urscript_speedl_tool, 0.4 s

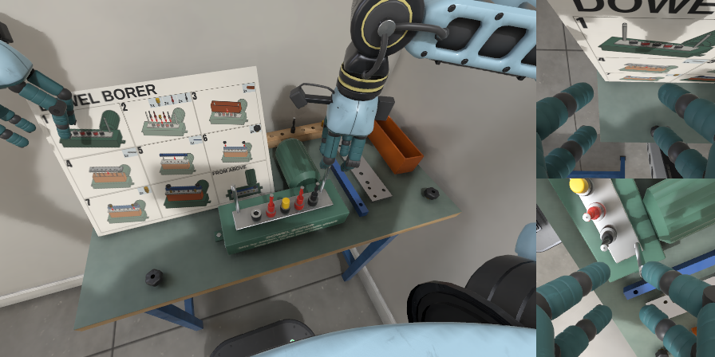R 122 304 288, 0 100 0, 16 0 99, 21, tips 19 -18 131, 19 19 131, -19 18 131, -19 -19 131. L -362 241 292, 0 100 0, 96 0 29, 45, tips 19 30 131, 19 -30 131, -19 -30 131, -19 30 131. Base. Head -17 52. Camera 1296, 0 79 62, 100 0 0

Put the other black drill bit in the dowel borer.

speedl(in_tool([0.017, 0.273, -0.018, 0.01, -0.01, 0.06]), a=5) # right
rq_move(207) # right
set_thumb([0.000, 0.000, 0.000]) # right
set_index([0.000, 0.000, 0.000]) # right
set_middle([0.000, 0.000, 0.000]) # right
set_ring([0.000, 0.000, 0.000]) # right
speedl(in_tool([0.001, 0.001, 0.000, 0.00, 0.00, 0.00]), a=5) # left
rq_move(153) # left
set_thumb([0.000, 0.000, 0.000]) # left
set_index([0.000, 0.000, 0.000]) # left
set_middle([0.000, 0.000, 0.000]) # left
set_ring([0.000, 0.000, 0.000]) # left
set_base([0.000, 0.000, 0.000])
set_head([0.00, 0.00])
